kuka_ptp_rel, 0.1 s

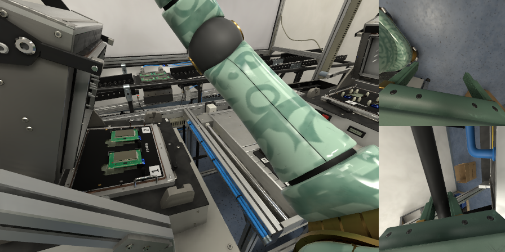R joints 126 14 -47 68 -118 101 59, 559 10 1357, 40 75 -52, -20 -49 -85, 29. L joints 41 -1 132 106 13 -104 -117, 40 473 559, 0 0 -100, 27 96 0, 110. Torso joints 222. Base. Head -42 33. Camera 185 -60 1275, 62 -56 -55, -67 -74 0

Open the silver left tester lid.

R: PTP_REL {A1 -0.05, A2 0.11, A3 0.02, A4 0.05, A5 0.03, A6 0.01, A7 -0.01}
R: GRIP(66.9)
L: PTP_REL {A1 0.06, A2 -0.06, A3 0.01, A4 0.14, A5 0.03, A6 -0.02, A7 -0.02}
